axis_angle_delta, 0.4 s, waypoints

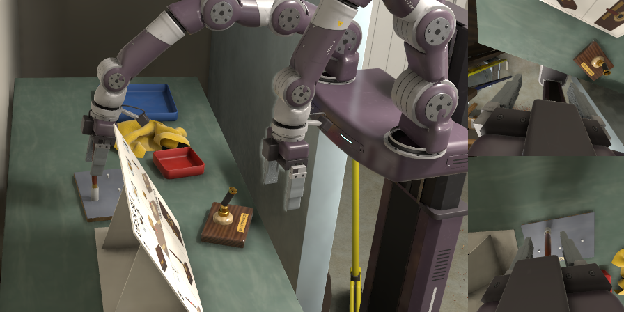R 643 -212 960, 19 -1 -98, -6 -100 -1, 56. L 352 172 1068, 0 0 -100, 0 -100 0, 94. Base. Camera 1005 1367 1847, -37 -81 -46, -92 37 8

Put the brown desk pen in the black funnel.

right position: 0.5 -0.1 0.1; rotation: 0.00 -1.00 -0.07 0.3
left position: -0.1 0.0 0.0
base: 0.0 0.0 0.0
